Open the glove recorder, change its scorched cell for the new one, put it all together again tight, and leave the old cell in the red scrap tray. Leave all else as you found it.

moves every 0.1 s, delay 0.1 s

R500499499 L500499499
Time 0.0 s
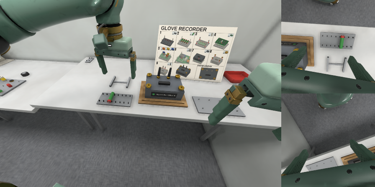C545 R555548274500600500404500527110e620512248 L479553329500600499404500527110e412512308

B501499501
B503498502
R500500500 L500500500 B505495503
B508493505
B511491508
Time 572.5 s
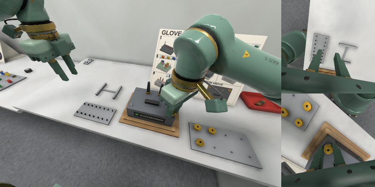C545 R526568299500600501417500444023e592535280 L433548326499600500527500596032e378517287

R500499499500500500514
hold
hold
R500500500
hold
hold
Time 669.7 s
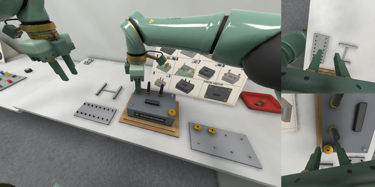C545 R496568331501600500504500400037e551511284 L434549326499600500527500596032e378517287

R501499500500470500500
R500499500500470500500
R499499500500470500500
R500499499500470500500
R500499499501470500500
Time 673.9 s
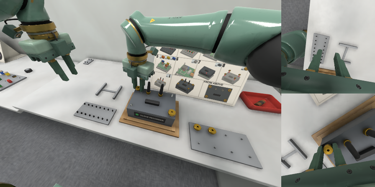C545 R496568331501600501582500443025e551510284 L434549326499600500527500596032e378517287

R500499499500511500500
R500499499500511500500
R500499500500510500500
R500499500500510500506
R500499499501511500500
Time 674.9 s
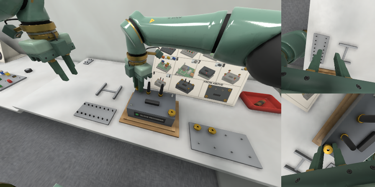C545 R496568331501600501561500421024e551510284 L434549326500600500527500596032e378517287

R500499499500500500506
hold
R500499499500500500515
R500499499500500500513
hold
hold
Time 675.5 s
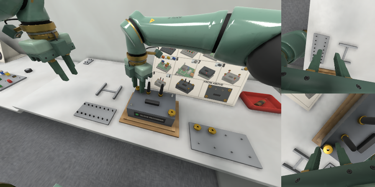C545 R496568331501600501563500422036e551510284 L434549326499600500527500596032e378517287

hold
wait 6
R500492500
R500482499499499501500
R499473498499495501500
R500468498500490501500
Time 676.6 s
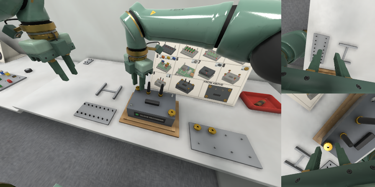C545 R496563331500600500564500423036e551508283 L434549326499600500527500596032e378517287

R502468495500487500500
R505472493500485500500
R512484487500483500500
R519494481499482500500
R523499479499482500500
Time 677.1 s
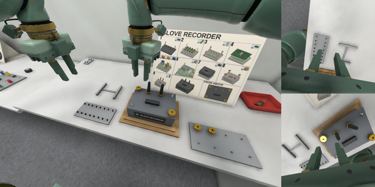C545 R502550325499600500585501447036e557499279 L434549326500600500527500596032e378517287

R523499478500482500500
R523499478500482500500
R523499478499482499500
R523500478499482499500
R523501478499482500500
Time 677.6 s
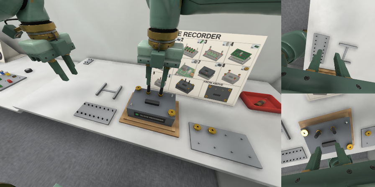C545 R513550315500600500597500476036e572496275 L434549326500600500527500596032e378517287

R526502480499483500500
R528504482500482500500
R530507483500482500500
R531508484499482500500
R532509485499482499500
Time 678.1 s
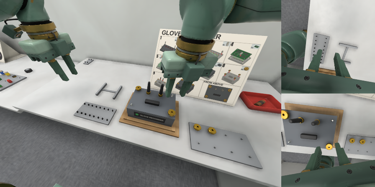C545 R528552305499600500599501511036e589496268 L434549326500600500527500596032e378517287

R532509485500483499500
R532509485500483500500
R531510485499482500500
R530511486499483499500
R527514488500484499500
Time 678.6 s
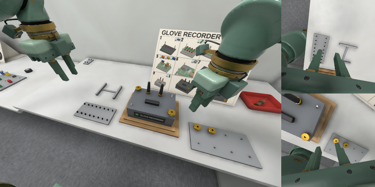C545 R546558297500600500590500544036e605500259 L434549326500600500527500596032e378517287

R518521491500486500500
R509529495499488500504
R504534498500489499500
R502533499500490499497
R502527499500492500500
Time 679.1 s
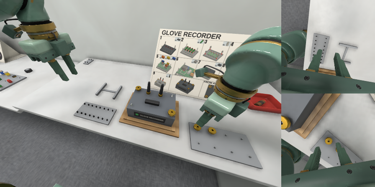C545 R553573294501600500576500565040e613507255 L434549326500600500527500596032e378517287

R502519499500494500500
R501509499
hold
R500500499
hold
hold
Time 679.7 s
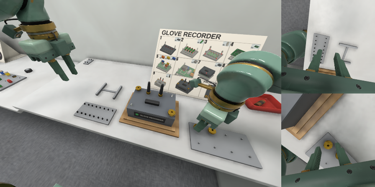C545 R554580294501600499571500570037e614511257 L434549326499600500527500596032e378517287

hold
R499502500
R499505500500500500503
R500508500
R500510500500500500495
R500508499
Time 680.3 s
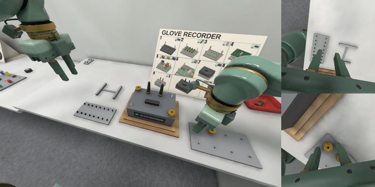C545 R553583294501600499572500570038e614513257 L434549326499600500527500596032e378517287

R500505500
R500502500
hold
hold
R500500499501500500495
hold
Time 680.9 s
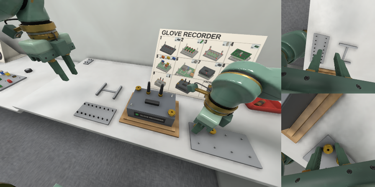C545 R553585294501600499571500570035e614514258 L434549326499600500527500596032e378517287

R500499500500500500495
R500499500500500500495
R499499499500500500495
R500500499500500500495
hold
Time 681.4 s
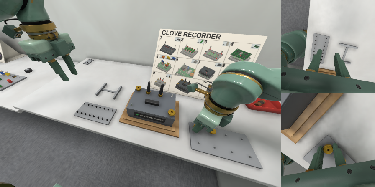C545 R553585294501600500571500570025e614514258 L434549326499600500527500596032e378517287

R500500500500500500495
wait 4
R500492499
R500483499
R499473500500498500500
R497467500500496500500e496481494
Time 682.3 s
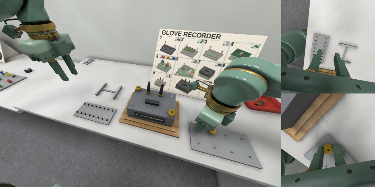C545 R553581294501600500571499570025e614512257 L434549326499600500527500596032e378517287

R494465500500493500500e493480496
R491466500499489500500e491480498
R487469501499487500500
R483474503500487500500
R477484505500486500500
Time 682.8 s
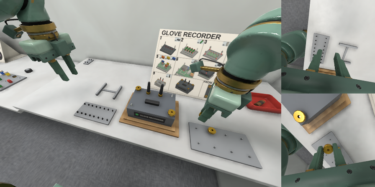C545 R548562295501600500557500582025e608501256 L434549326499600500527500596032e378517287

R470494507500485500500
R466499508500486500500
R465500508500486501500
R466500508500485501500
R466499508501485500500
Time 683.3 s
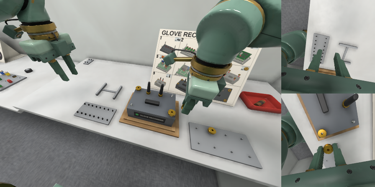C545 R533559298501600499535500594025e597499265 L434549326499600500527500596032e378517287

R466499508501486500500
R465500508500486501500
R465500507500486501500
R466499507501486501500
R466499507501485500500
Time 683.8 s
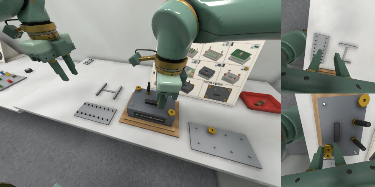C545 R514560303501600499508501600025e579498274 L434549326499600500527500596032e378517287

R466500507500485500500
R466501508500486501500
R468502508501487501500
R475503506501490500500
R483504504501494500500
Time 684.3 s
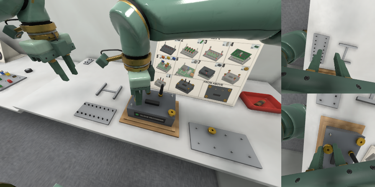C545 R495560308501600500480501598025e561500279 L434549326499600500527500596032e378517287

R492503502
R498501501
hold
hold
R500500499
R500502499
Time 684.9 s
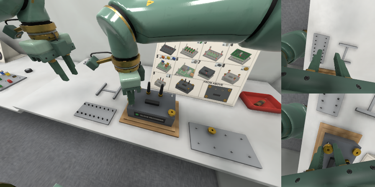C545 R490561309501600500475500597025e556501280 L434549326499600500527500596032e378517287

R500504499
R500505500
R501505500
R501504499
R500504499
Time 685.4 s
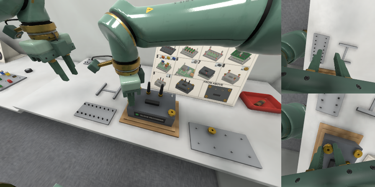C545 R490564309501600500475500597025e557502281 L434549326500600500527500596032e378517287

R500503500
R500502500
R500502499
R500502499
R500501500
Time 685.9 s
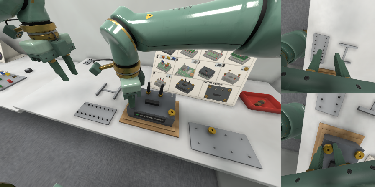C545 R491566309501600500475500597025e557503281 L434549326499600500527500596032e378517287

R500501500
R500502499
R500502499
hold
R500501499
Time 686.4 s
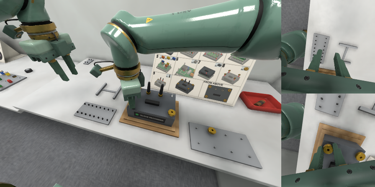C545 R491567309501600500475500597025e557504281 L434549326499600500527500596032e378517287

R500502499
R501502500
R500499499
hold
hold
hold
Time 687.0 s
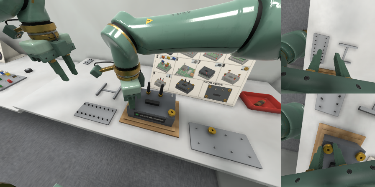C545 R491567309501600500475500597025e557504281 L434549326499600500527500596032e378517287

hold
hold
R501500500
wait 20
R500500500500503500500
R500500500500509500500
R500500499500514500500
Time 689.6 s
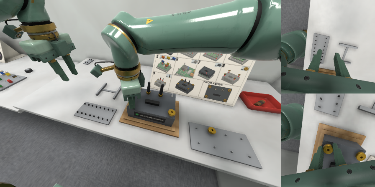C545 R491567309501600500481500598025e557504282 L434549326499600500527500596032e378517287

R501500499500515500500
R501500499500515500500
R501500499500515500500
R500500499500515500500
R500500500500515500500
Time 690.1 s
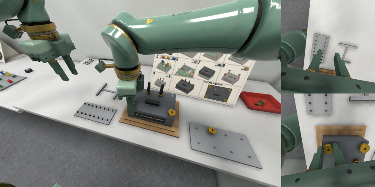C545 R491567309501600500507500600025e557504282 L434549326500600500527500596032e378517287

R500500500500515500500
R501500499500515500500
R501500499500515500500
R501500499500515500500
R500500500500515500500
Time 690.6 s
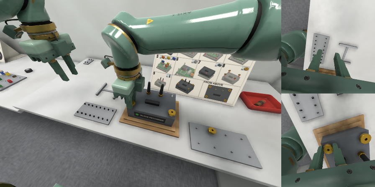C545 R491567309501600500536500593025e557504282 L434549326500600500527500596032e378517287

R500500500500515500500
R501500500500515500500
R501500500500515500500
R501500499500515500500
R501500499500515500500
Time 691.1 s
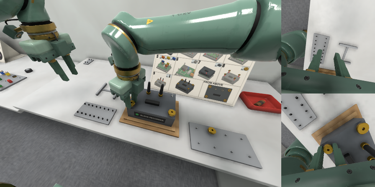C545 R491567309500600500563500577025e557505282 L434549326500600500527500596032e378517287

R501500500500512500500
hold
hold
R500500499500503500500
R501500500500516500500
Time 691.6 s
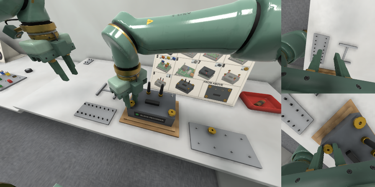C545 R491567309500600500573500569025e557505282 L434549326500600500527500596032e378517287

R501500500500530500500
R501500500500536500500
R501500500500537500500
R501500500500538500500
R501500499500538500500
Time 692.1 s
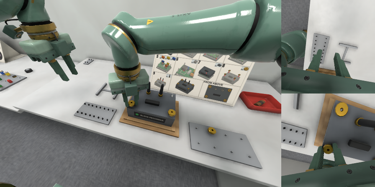C545 R491567309500600499598500517025e557505282 L434549326500600500527500596032e378517287

R501500499500538500500
R501500499500538500500
R501500500500538500500
R501500500500537500500
R501500500501537500500
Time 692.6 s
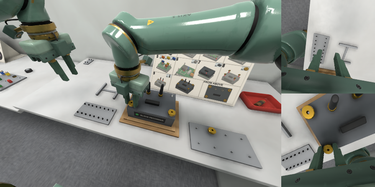C545 R490568309500600500581500441025e557506282 L434549326500600500527500596032e378517287

R501500500501538500500
R501500500500538500500
R501500500500538500500
R501500500500538500500
R501500499500537500500
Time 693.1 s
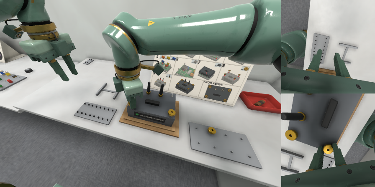C545 R490568309499600500528500404024e558507283 L434549326500600500527500596032e378517287

R501500499500537500500
R501500500500535500500
R501500500500522500500
hold
hold
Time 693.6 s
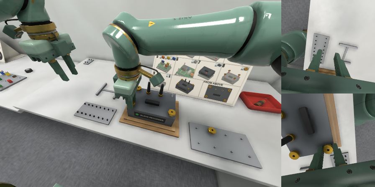C545 R490568309499600501473500404024e558507283 L434549326500600500527500596032e378517287

hold
R500500500500500500514
hold
hold
R500499499
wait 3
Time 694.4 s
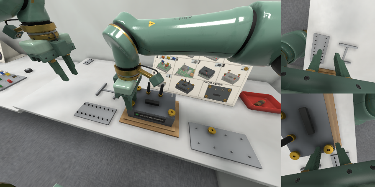C545 R490568309499600500473500404038e558507283 L434549326499600500527500596032e378517287

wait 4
R500500499500493500500
R500500499500481500500
R500499499500472500500
R500499499500470500500
R499499499500470500500
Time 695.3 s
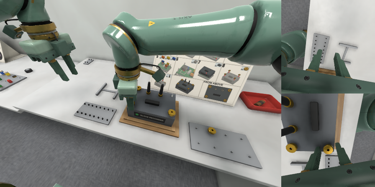C545 R490568309499600500510500400038e558507283 L434549326499600500527500596032e378517287

R499499499500470500500
R500499499500470500500
R500500500500470500500
R500500500500470500500
R500499500500470500500
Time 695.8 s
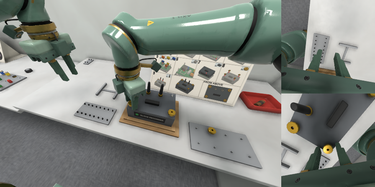C545 R490568309499600499558500419038e557506283 L434549326499600500527500596032e378517287

R500499499501470500500
R500499499501470500500
R501500500500470500500
R501500500500470500500
R500500500500470500500
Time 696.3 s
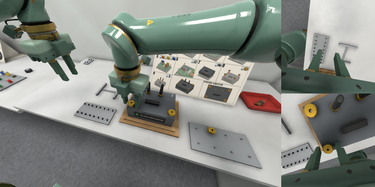C545 R490568309500600499594500465038e557505282 L434549326500600500527500596032e378517287

R500499499500470500500
R500499499500470500500
R500499499500471500500
R500499499500471500500
R500500500500470500500
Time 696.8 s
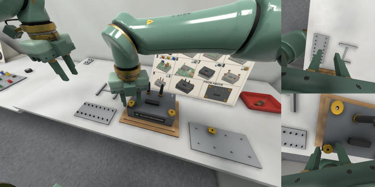C545 R491568309500600499596500527038e557505282 L434549326499600500527500596032e378517287

R500500500500470500500
R500499499500470500500
R500499499500470500500
R500499500500470500500
R500499500500470500500
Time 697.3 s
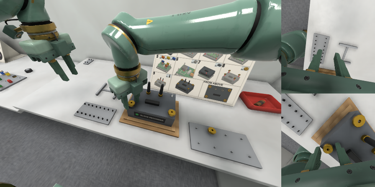C545 R491568309501600499566500575038e557504282 L434549326499600500527500596032e378517287

R500500499500470500500
R500500499500470500500
R500499499500477500500
R500499500500489500500
hold
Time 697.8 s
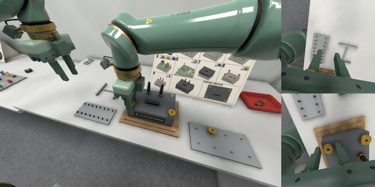C545 R491568309501600500526500596038e557504282 L434549326499600500527500596032e378517287

hold
hold
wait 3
R500499499501500500496
hold
R500500499500500500496
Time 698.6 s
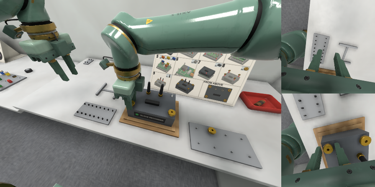C545 R491567309501600500526499596034e557504281 L434549326499600500527500596032e378517287

R500500499
R500500499500500500496
hold
R500499499500500500496
hold
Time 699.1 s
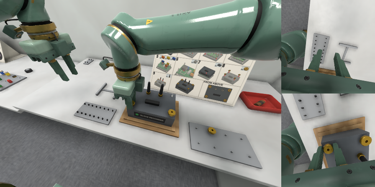C545 R491568309501600500526500596025e557504282 L434549326499600500527500596032e378517287

R500499499500500500496
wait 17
R500499500500509500500
R500499500500525500500
R500499499500536500500
R500499499500539500500
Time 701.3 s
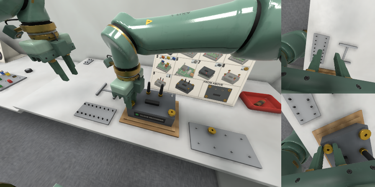C545 R491568309501600500556500583025e557504282 L434549326499600500527500596032e378517287

R500499499500538500500
R500499500500538500500
R500499500500539500500
R500499500500539500500
R500499500500539500500
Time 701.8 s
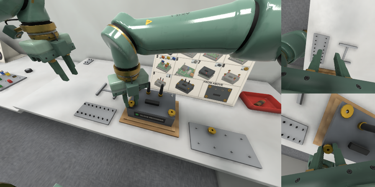C545 R491568309501600499595500530025e557505282 L434549326499600500527500596032e378517287

R500499499501539500500
R500499499501539500500
R500499499500538500500
R500499499500538500500
R500499499500539500500
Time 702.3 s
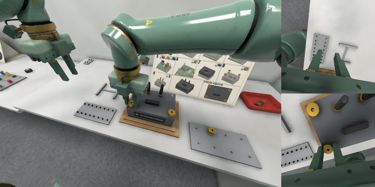C545 R490568309500600500587500451025e557505282 L434549326499600500527500596032e378517287

R500499500500539501500
R500499500500539501500
R501499500500539500500
R501499500500539500500
R501499499500539500500
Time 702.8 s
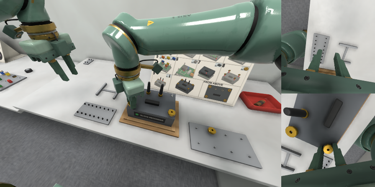C545 R490568309499600500537500407025e557506282 L434549326500600500527500596032e378517287

R501499499500539500500
R500499499500538500500
R500499499500529500500
R500499499500514500500
hold
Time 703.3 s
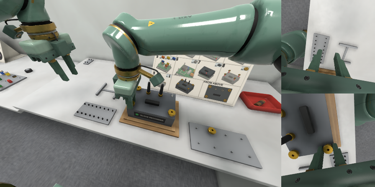C545 R490568309499600501474500403025e558506283 L434549326499600500527500596032e378517287

hold
R500499499500500500514
hold
hold
hold
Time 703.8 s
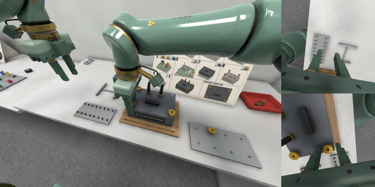C545 R490568309499600500473500404039e558506283 L434549326499600500527500596032e378517287

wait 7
R500500500500493500500
R500500500500481500500
R500499499500473500500
R500499499500470500500
R500500499500469500500
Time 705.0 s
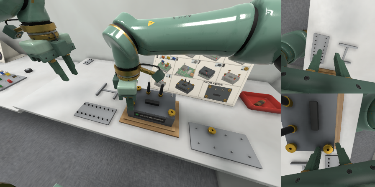C545 R490568309499600500510500400039e558506282 L434549326499600500527500596032e378517287

R501500499500470500500
R501499499500470500500
R500499500500470500500
R500499500500470500500
R500500500501470500500
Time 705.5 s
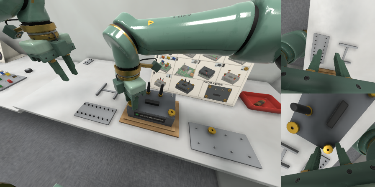C545 R490568309499600499563500423039e557506282 L434549326500600500527500596032e378517287

R500500499501470500500
R500499499500470500500
R499499499500470500500
R500499499500471500500
R500499499500470500500
